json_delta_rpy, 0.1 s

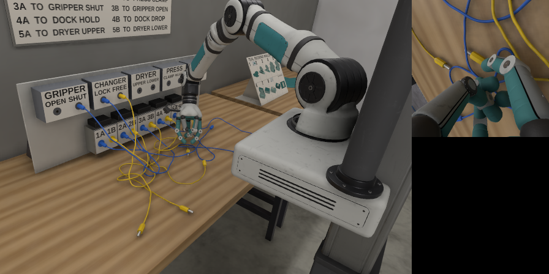R 568 -149 46, -34 37 -86, 3 -91 -40, 32, tips 0 29 99, 15 -5 147, 16 22 108, -10 13 146, 15 4 119. Base. Camera -81 675 593, 51 -74 -45, -80 -60 9

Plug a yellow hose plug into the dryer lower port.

{"arm": {"position": {"x": -3.5, "y": 4.2, "z": -5.0}, "rotation": {"roll": 0.0, "pitch": 0.0, "yaw": -0.3}}}
